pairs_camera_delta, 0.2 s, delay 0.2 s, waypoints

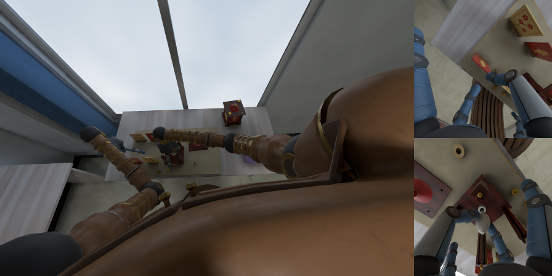R -266 99 1037, 0 44 90, -100 4 -2, 29, tips 0 -25 178, 116 0 177, 0 24 179, -116 0 177. L -561 108 920, 0 44 90, -4 -90 44, 24, tips 0 22 179, 145 0 158, 0 -21 179, -145 0 158. Camera 1846, 0 -44 -90

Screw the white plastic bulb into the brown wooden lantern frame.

R: position x=+0 y=+1 z=+3 rotation rx=+0.3 ry=-0.2 rz=-0.6 grip=-14 thumb thumb_x=+0 thumb_y=+9 thumb_z=-5 index index_x=+0 index_y=+0 index_z=+0 middle middle_x=+0 middle_y=-12 middle_z=-6 ring ring_x=+0 ring_y=+0 ring_z=+0 | L: position x=+0 y=+0 z=+1 grip=-1 thumb thumb_x=+0 thumb_y=+0 thumb_z=+0 index index_x=+0 index_y=+0 index_z=+0 middle middle_x=+0 middle_y=+0 middle_z=+0 ring ring_x=+0 ring_y=+0 ring_z=+0
